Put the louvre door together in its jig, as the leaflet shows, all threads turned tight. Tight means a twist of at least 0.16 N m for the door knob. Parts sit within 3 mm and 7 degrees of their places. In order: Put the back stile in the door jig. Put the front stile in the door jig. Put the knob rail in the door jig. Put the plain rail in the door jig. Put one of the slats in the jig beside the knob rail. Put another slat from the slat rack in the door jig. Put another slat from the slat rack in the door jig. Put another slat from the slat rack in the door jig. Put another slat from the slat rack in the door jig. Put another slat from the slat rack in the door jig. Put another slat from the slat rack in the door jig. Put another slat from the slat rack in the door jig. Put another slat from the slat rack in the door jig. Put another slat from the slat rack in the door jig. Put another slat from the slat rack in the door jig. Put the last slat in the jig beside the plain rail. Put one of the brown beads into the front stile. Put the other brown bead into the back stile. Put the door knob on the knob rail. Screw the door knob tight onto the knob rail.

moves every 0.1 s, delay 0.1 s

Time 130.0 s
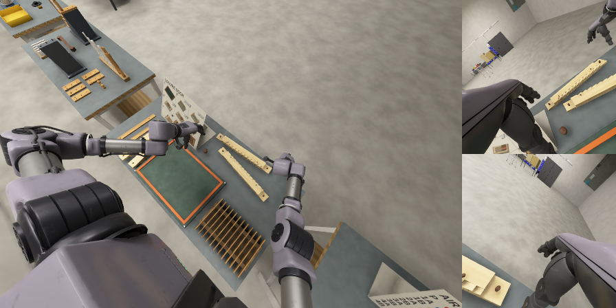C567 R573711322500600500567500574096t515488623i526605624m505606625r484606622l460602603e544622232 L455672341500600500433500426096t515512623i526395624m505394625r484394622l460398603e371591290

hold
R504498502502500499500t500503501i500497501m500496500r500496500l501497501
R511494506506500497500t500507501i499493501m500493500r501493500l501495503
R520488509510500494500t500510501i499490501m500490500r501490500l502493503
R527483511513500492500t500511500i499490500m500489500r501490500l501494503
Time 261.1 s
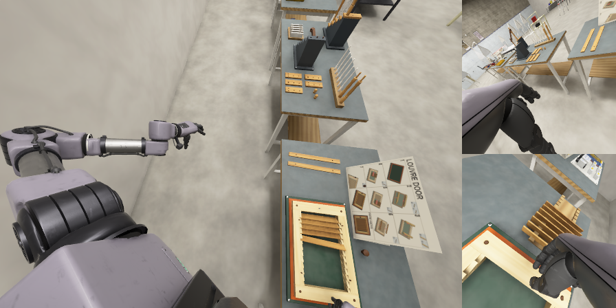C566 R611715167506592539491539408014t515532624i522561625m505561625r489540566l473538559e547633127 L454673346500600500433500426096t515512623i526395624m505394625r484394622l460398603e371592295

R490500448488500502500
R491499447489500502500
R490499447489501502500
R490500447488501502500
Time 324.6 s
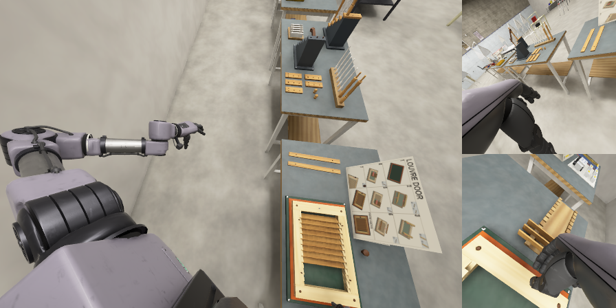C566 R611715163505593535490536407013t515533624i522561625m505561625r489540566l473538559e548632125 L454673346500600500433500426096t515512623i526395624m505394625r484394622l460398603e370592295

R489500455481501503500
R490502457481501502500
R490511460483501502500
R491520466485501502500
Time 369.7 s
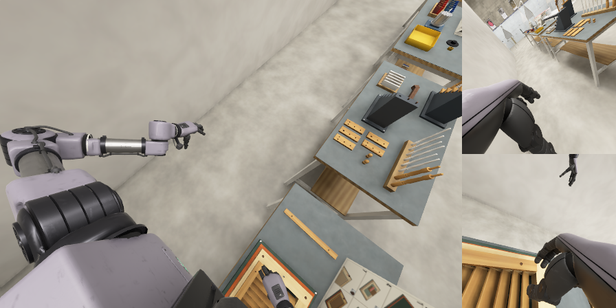C567 R543717189500600500467500594040t515519625i523575625m505574625r489540566l473538559e504629115 L455675345500600500432500427096t515512623i526395624m505394625r484394622l460398603e371594294

R537501524501518500500
R539501525500518499500
R538501525500518499500
R538501525500518499500
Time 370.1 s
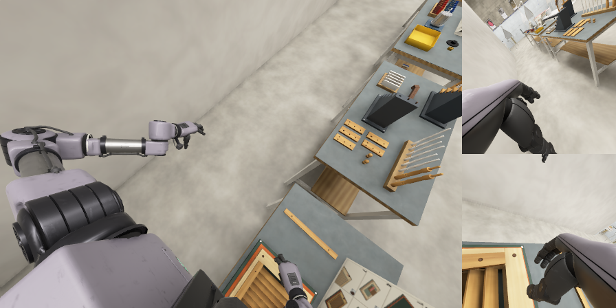C567 R559718200500600500493500600040t515519625i523574625m505574625r489540566l473538559e510637123 L455675345500600500432500427096t515512623i526395624m505394625r484394622l460398603e371594294

R539501525500518499500
R538501526500518499500
R537501525500518499500
R537501524500518499500
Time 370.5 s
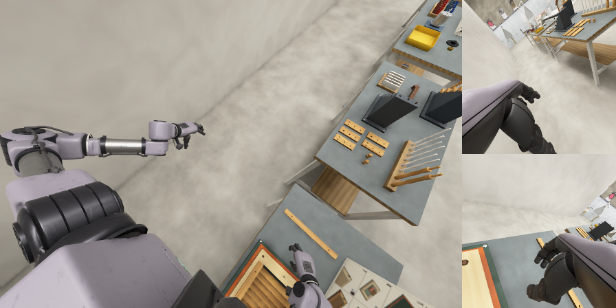C567 R576718211500600501521499598040t515519625i523574625m505574625r489540566l473538559e515645134 L455675345500600500432500427096t515512623i526395624m505394625r484394622l460398603e371594294

R538501525500518499500
R539501525500518499500
R538501525500519499500
R538502525500519499500
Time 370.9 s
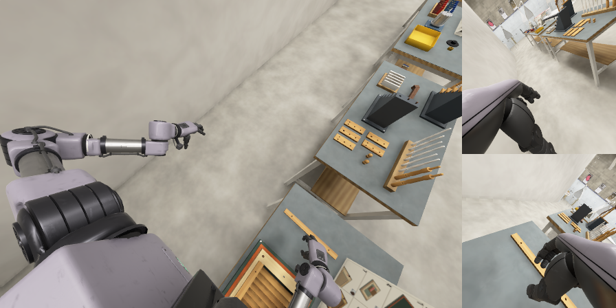C567 R593719222500600501547499588040t515519625i523574625m505574625r489540566l473538559e522651148 L455675345500600500432500427096t515512623i526395624m505394625r484394622l460398603e371594294

R537504525500518499500
R533513522500515499500
R526522518499513499500
R515526510499508499500
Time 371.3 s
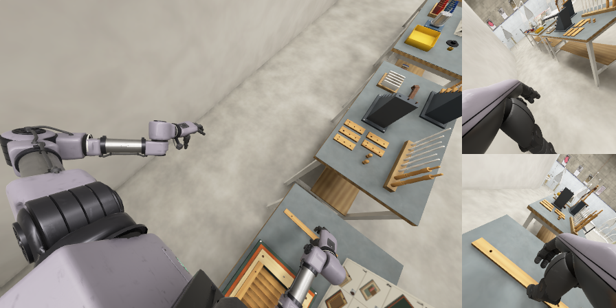C567 R609723232501600502567498574040t515519625i523574625m505574625r489540566l473538559e529654164 L455675345500600500432500427096t515512623i526395624m505394625r484394622l460398603e371594294

R505524504
R500515500
R499504500500500500500
hold
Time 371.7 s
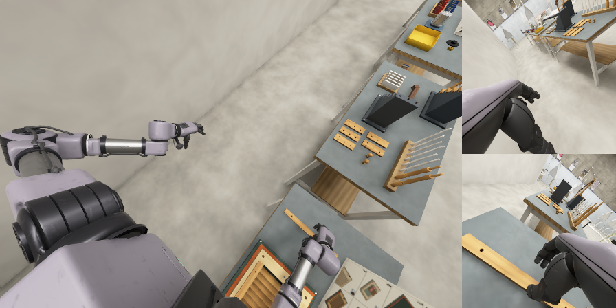C567 R611730234501600501571498571040t515519625i523574625m505574625r489540566l473538559e533654172 L455675345500600500432500427096t515512623i526395624m505394625r484394622l460398603e371594294

hold
R500501499
hold
R500505500
R500512500
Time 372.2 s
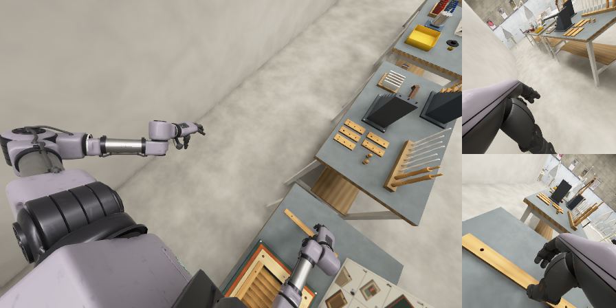C567 R611730233501600501571499570040t515519625i523574625m505574625r489540566l473538559e533654171 L455675345500600500432500427096t515512623i526395624m505394625r484394622l460398603e371594294

R500519500
R500522500
R500520500
R500515500
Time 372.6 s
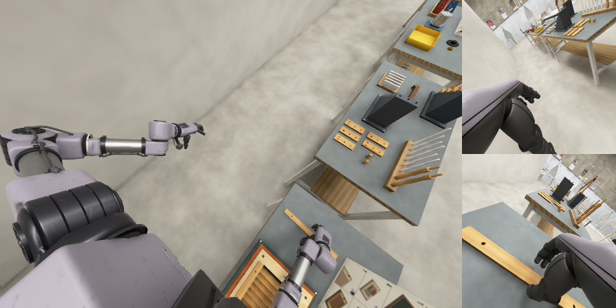C567 R611738233501600501571499570040t515519625i523574625m505574625r489540566l473538559e535654175 L455675345500600500432500427096t515512623i526395624m505394625r484394622l460398603e371594294

R500509500
Rt500501500
Rt500506500i500496500m500496500
Rt500510500i499493500m500493500
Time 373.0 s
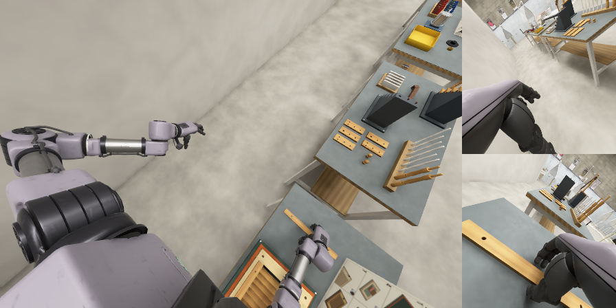C567 R612741234501600501571499570041t515518625i523574625m505574625r489540566l473538559e536654177 L456675345500600500432500427096t515512623i526395624m505394625r484394622l460398603e371594294

Rt500513500i499490500m500490500
Rt500508499i500495500m500496500
R499504500t501510498i500497499m500497499r500500499
Rt502515496i500494498m500494498r500500497l500500498
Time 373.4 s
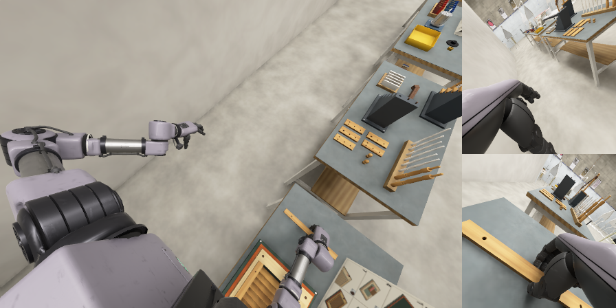C567 R612741233500600501571499570028t514523625i522566625m505566625r489540566l473538559e536654177 L455676345500600500432500427096t515512623i526395624m505394625r484394622l460398603e371594294

Rt502522495i499491498m500491497
Rt502520495r500500497l500500497
R499495500r500500497
R499482500r500500497l500500498
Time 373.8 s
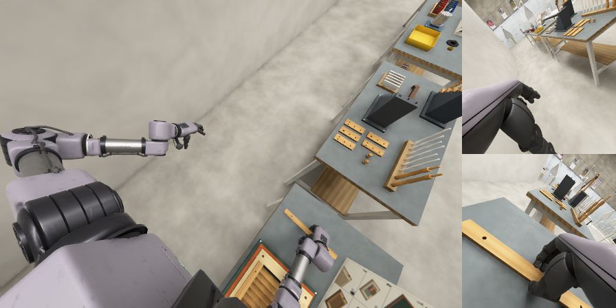C567 R612741233500600501571499571023t515526624i522564625m505564625r489540563l473538557e536654177 L455675345500600500432500427096t515512623i526395624m505394625r484394622l460398603e371594294

R500467500t502518495r500500497l500500498
R501458500r500501497l500500498
R500460500
R500467500r500501498l500501498
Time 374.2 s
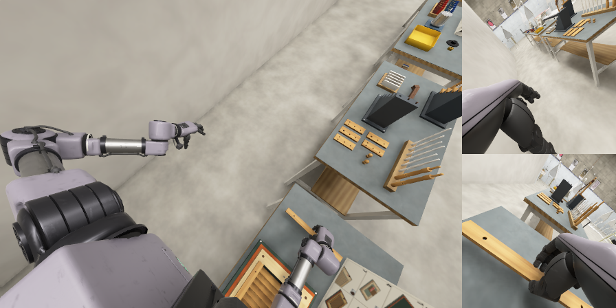C567 R611729233501600501571498570023t515526624i522564625m505564625r489540559l473538555e532654171 L455675345500600500432500427096t515512623i526395624m505394625r484394622l460398603e371594294

R500478500
R500491500r500501498l500501498
hold
hold
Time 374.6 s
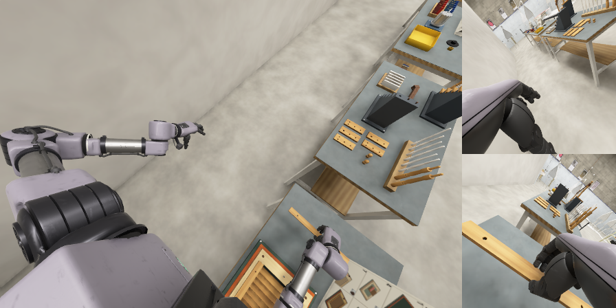C567 R611719233501600501571499570023t515527624i522564625m505564625r488541557l473539553e531654168 L455675345500600500432500427096t515512623i526395624m505394625r484394622l460398603e371594294

Rr500501499l500501499
hold
B499502499
B497509494
B493522486
